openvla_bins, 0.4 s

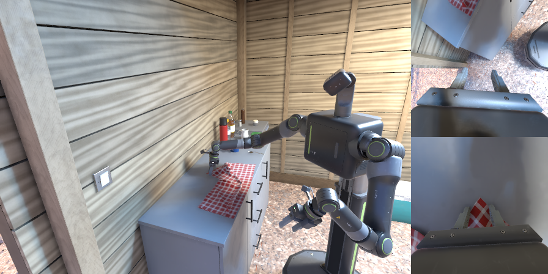R 35 257 1702, -18 92 34, 2 -34 94, 44. L 333 359 929, -43 67 60, 90 36 25, 55. Camera 830, -6 -94 -34

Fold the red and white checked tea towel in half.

128 128 128 128 128 129 57 128 128 128 128 128 128 127
